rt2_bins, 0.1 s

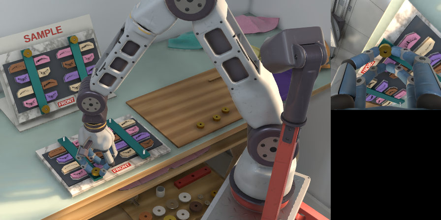R 722 138 47, 1 -7 -100, 98 19 0, 19, tips 18 -18 147, 18 17 146, -18 6 142, -18 -6 143. Base. Camera 94 1056 1051, 34 -73 -59, -89 -46 5

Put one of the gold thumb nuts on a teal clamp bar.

0 125 129 128 128 128 83 247 128 128 128 128 128 128 128 128 128 128 128 128 128 128 128
